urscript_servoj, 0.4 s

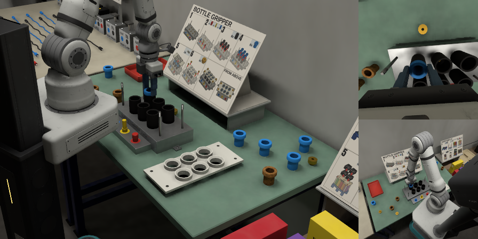R joints 6 28 140 1 12 12, 395 -36 940, 0 0 -100, -33 -94 0, 42. Torso joints 613. Base. Camera -820 -1070 1731, 70 52 -50, 60 -80 1
servoj([0.1086, 0.4931, 2.4379, 0.0090, 0.2138, 0.2160])
rq_move(158)
set_torso([0.613])
set_base([0.000, 0.000, 0.0000])

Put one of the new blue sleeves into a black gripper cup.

servoj([0.1086, 0.5108, 2.4350, 0.0107, 0.1986, 0.2143])
rq_move(181)
